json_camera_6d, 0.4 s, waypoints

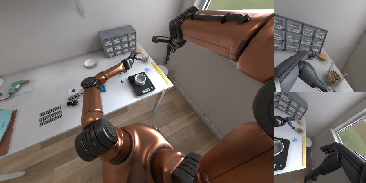R 166 -189 497, 0 53 85, 34 -80 50, 81, tips 13 -10 103, 18 89 104, 3 90 105, -11 90 102. L 11 -328 864, 78 -19 60, 53 72 -45, 81, tips 13 24 96, 18 -102 96, 4 -103 97, -11 -103 94. Camera 652, 0 -53 -85
{"right": {"position": [0.166, -0.189, 0.497], "rotation": [-0.941, -0.288, 0.180, 0.339, -0.798, 0.498], "gripper": 0.081, "thumb": [0.013, -0.010, 0.103], "index": [0.018, 0.089, 0.104], "middle": [0.003, 0.090, 0.105], "ring": [-0.011, 0.090, 0.102]}, "left": {"position": [0.011, -0.328, 0.864], "rotation": [0.348, -0.666, -0.660, 0.525, 0.722, -0.451], "gripper": 0.081, "thumb": [0.013, 0.024, 0.096], "index": [0.018, -0.102, 0.096], "middle": [0.004, -0.103, 0.097], "ring": [-0.011, -0.103, 0.094]}}

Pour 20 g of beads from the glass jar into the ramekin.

{"right": {"position": [0.166, -0.189, 0.497], "rotation": [-0.941, -0.288, 0.179, 0.339, -0.798, 0.498], "gripper": 0.081, "thumb": [0.013, -0.010, 0.103], "index": [0.018, 0.089, 0.104], "middle": [0.003, 0.090, 0.105], "ring": [-0.011, 0.090, 0.102]}, "left": {"position": [0.029, -0.330, 0.886], "rotation": [0.347, -0.667, -0.659, 0.530, 0.719, -0.450], "gripper": 0.081, "thumb": [0.013, 0.024, 0.095], "index": [0.018, -0.102, 0.096], "middle": [0.004, -0.102, 0.098], "ring": [-0.010, -0.104, 0.093]}}
